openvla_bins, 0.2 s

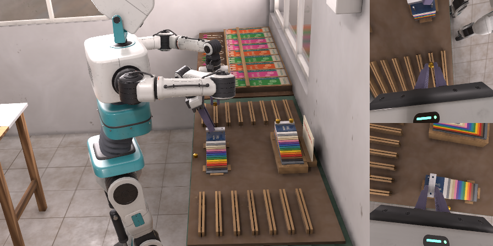R 111 17 1992, 44 80 40, -5 47 -88, 21. L 138 -97 2157, 7 89 46, -100 4 8, 17. Base. Camera 1039, -7 -89 -46

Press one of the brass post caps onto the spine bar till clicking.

128 125 136 128 128 128 1 128 128 128 128 128 128 0 128 128 128
